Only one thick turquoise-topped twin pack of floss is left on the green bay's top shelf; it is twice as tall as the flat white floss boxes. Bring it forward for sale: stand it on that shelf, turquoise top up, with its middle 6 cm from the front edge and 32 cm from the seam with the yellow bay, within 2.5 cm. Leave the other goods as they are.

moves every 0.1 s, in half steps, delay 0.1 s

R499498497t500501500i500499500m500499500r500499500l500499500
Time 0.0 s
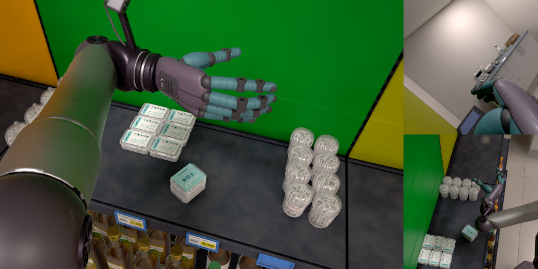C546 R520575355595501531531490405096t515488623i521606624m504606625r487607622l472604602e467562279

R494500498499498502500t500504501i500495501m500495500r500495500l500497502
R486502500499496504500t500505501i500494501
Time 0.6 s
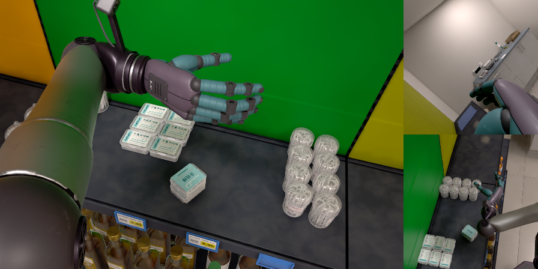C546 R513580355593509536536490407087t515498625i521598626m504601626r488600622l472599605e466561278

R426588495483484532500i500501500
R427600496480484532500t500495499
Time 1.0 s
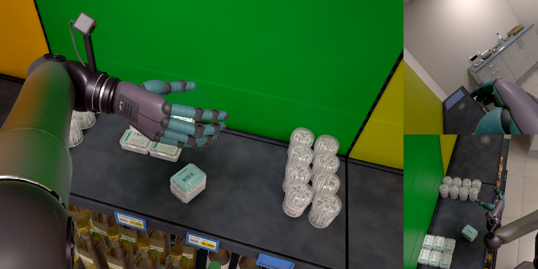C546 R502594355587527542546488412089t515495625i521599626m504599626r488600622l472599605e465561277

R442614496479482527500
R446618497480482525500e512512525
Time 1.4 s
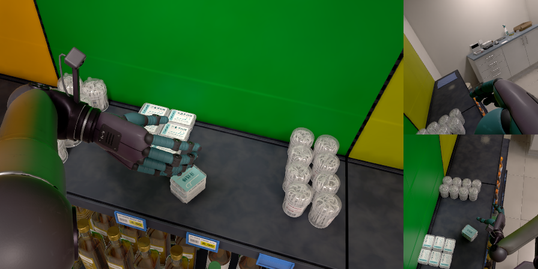C546 R491617356575547546558486420090t515494625i521599626m504599626r488600622l472599605e466563280

R467624506486482520500
R472626510490482518500
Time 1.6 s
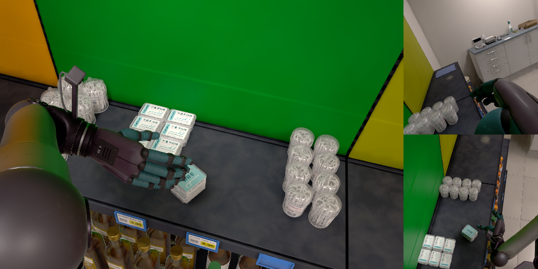C546 R487628356570553548563486424090t515494625i521599626m504599626r488600622l472599605e467564283

R481624514494482515500
R493618517497482515500
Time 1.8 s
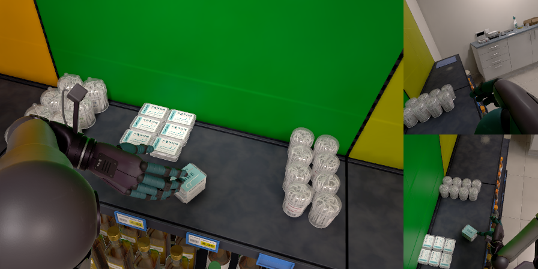C546 R485636357566556549566487426090t515494625i521599626m504599626r488600622l472599605e467565285

R504602519498484513500
R512584521500488510500
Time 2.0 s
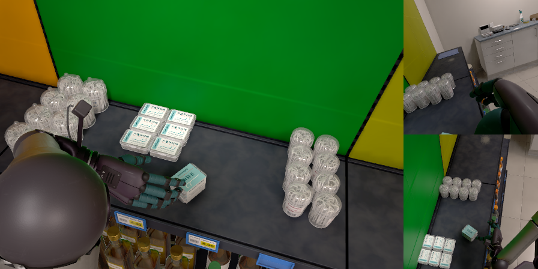C546 R485648360560560553571489431090t515494625i521599626m504599626r488600622l472599605e469569291

R515562517503490507500
R514540512504494505500
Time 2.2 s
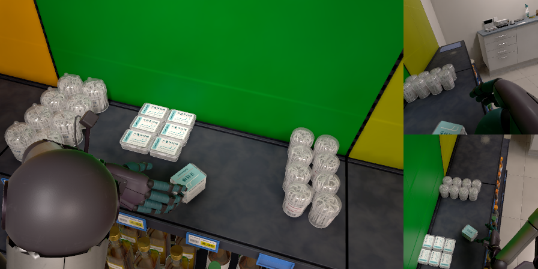C546 R486654362558561555573491433090t515494625i521599626m504599626r488600622l472599605e470571294

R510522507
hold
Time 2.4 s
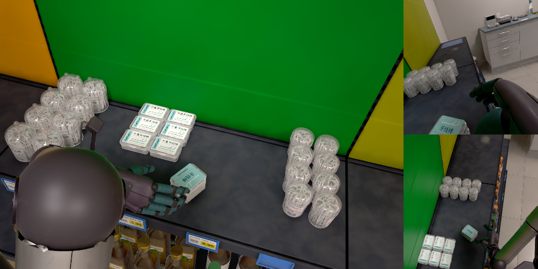C546 R487657363556561556574492434090t515494625i521599626m504599626r488600622l472599605e470572295

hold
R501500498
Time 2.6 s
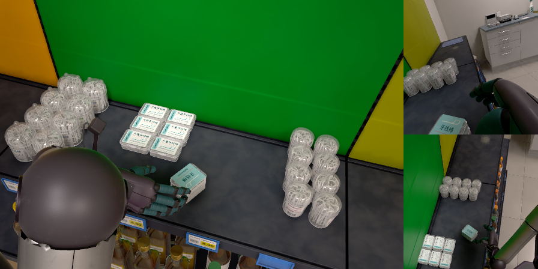C546 R487657363556561556575493434090t515494625i521599626m504599626r488600622l472599605e471572295

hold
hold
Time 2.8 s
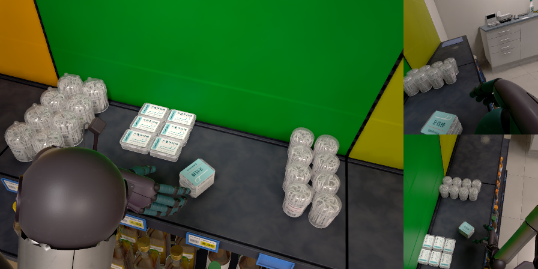C546 R487657363556561556575493434090t515494625i521599626m504599626r488600622l472599605e471572295

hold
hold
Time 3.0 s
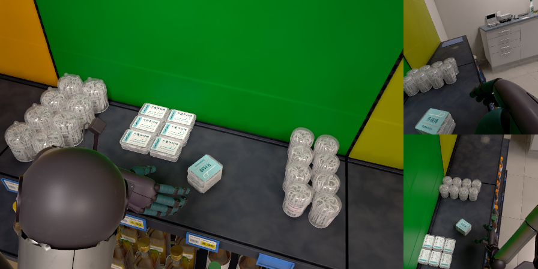C546 R487657363556561556575493434090t515494625i521599626m504599626r488600622l472599605e471572295

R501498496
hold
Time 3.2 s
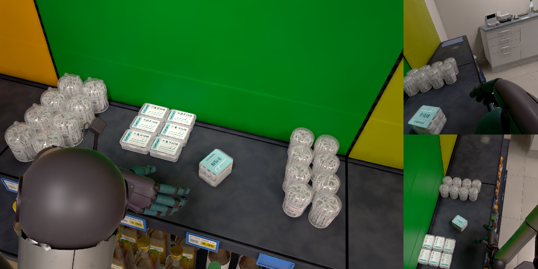C546 R487657363556561556575493434090t515494625i521599626m504599626r488600622l472599605e471572295

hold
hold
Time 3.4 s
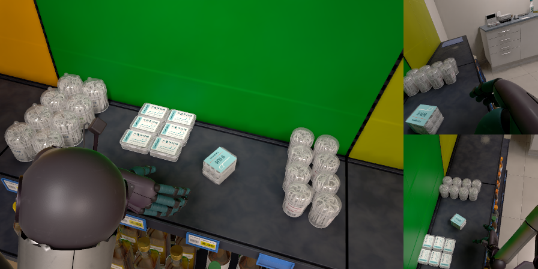C546 R487657363556561556575493434090t515494625i521599626m504599626r488600622l472599605e471572295

hold
R508502503500498500500
R519506511
R542514524
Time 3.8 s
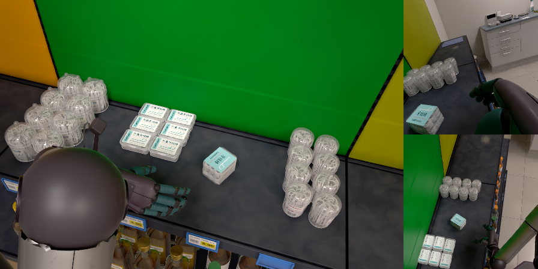C546 R488657363556561557575493434090t515494625i521599626m504599626r488600622l472599605e471572295

R563522539503496499500
R582532557503494499500
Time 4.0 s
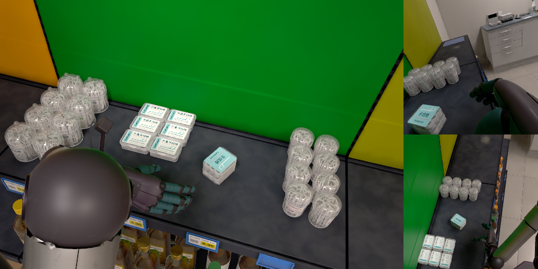C546 R493659366555561557575493435090t515494625i521599626m504599626r488600622l472599605e473574296

R593538569
R594542572500494500500
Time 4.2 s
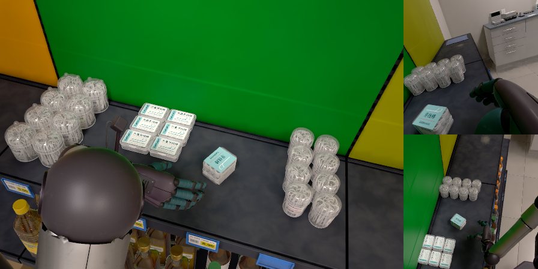C546 R500662372554560558576493436090t515494625i521599626m504599626r488600622l472599605e476577299

R588542570500494500500
R575536564
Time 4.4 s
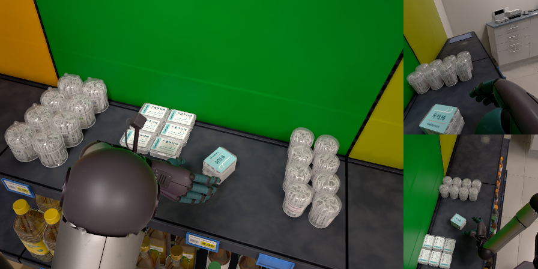C546 R506665377554560559577493437090t515494625i521599626m504599626r488600622l472599605e477579301

R562532558
R548526547
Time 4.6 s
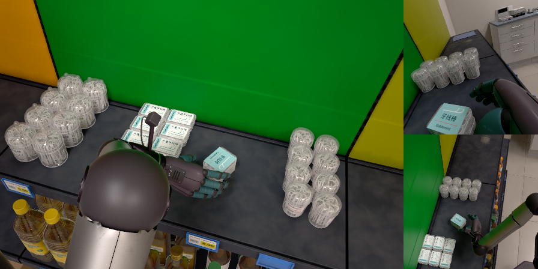C546 R514669384553560560578493438090t515494625i521599626m504599626r488600622l472599605e481585305

R535522537
R526514525e502524518
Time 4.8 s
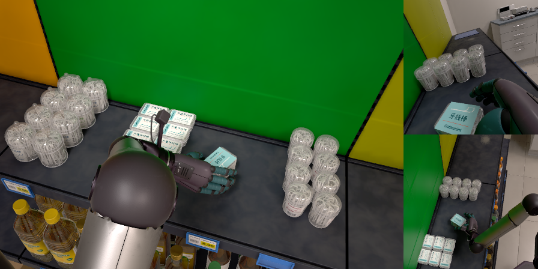C546 R517671388553560560578493438090t515494625i521599626m504599626r488600622l472599605e483588307

R519508515
R510504507
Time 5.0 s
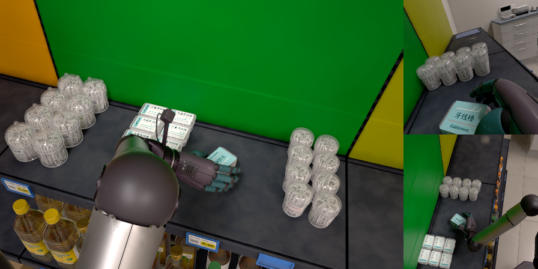C546 R519672389553560560578493438090t515494625i521599626m504599626r488600622l472599605e483589308

hold
R500500500
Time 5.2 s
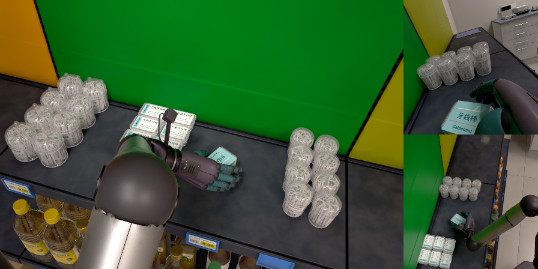C546 R519673390553560560578493438090t515494625i521599626m504599626r488600622l472599605e482589309

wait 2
Rt500511500i500489500m500489500r500488500l501483505
hold
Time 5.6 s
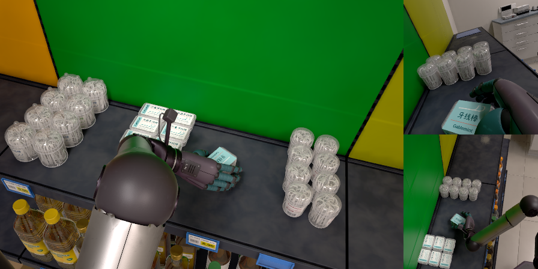C546 R519673390553560560578493438089t515495625i521598626m504598626r488599622l472598605e482589309

Rt500510500i500490500m500489500r500489500l501487503
Rt500510500i500490500m500488500r500488500l500494500
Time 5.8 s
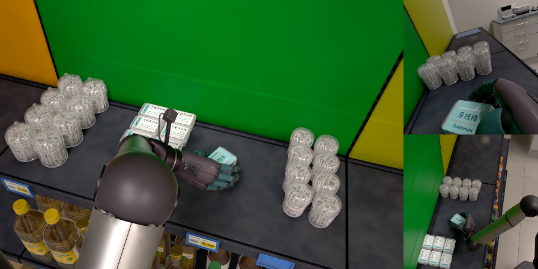C546 R519673390553560560578493438072t515503625i521590626m504590626r488590622l472586609e482589309

R499498497t500510500i500489500m500488500r500488500l500496500
Rt500509500i500490500m500495500r500495500l500497500
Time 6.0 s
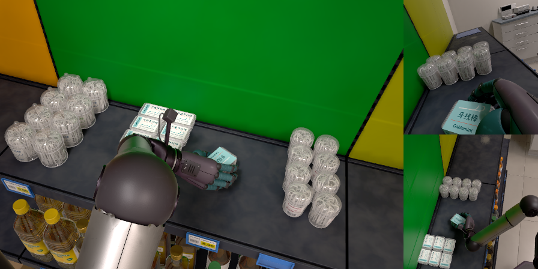C546 R519673390553560560578493438062t515508625i521585626m504584626r488584622l473581609e482589309

Rt500498500i500500499r500496500l500497500
Rt500507499i500497499m500498499
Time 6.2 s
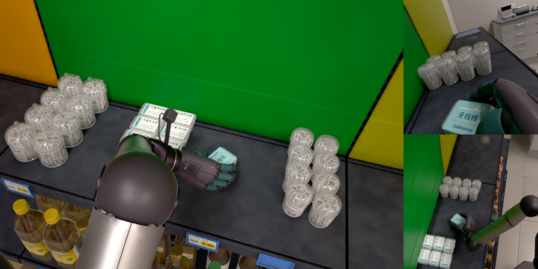C546 R519673390553560560578493438054t515511625i521580626m504579626r488578622l473579609e482589309

Rt501517498i500492499m500495499
Rt501524496i500489499m500494498r500497499
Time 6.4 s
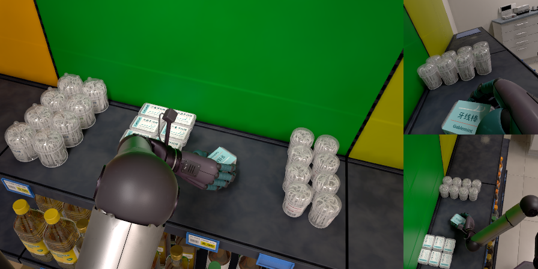C546 R519673390553560560578493438055t515510625i521580625m504579626r488577622l473577609e482589309

Rt501522497r500496499
Rt501524496i499486498m500490498l500496500
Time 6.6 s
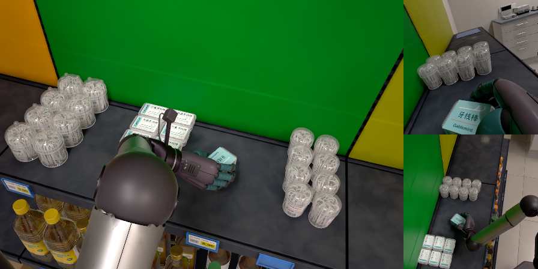C546 R519673390553560560578493438051t516513624i521580625m504578625r487577622l473577609e482589309

hold
Ri500486498m500491499
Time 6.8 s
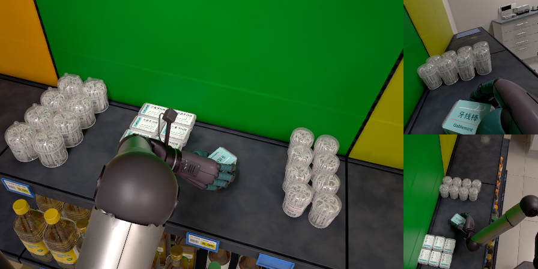C546 R519673390553560560578493438051t516512624i520579625m504577625r487576621l472574609e482589309

Rt500524496
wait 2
R499492497
R499484494
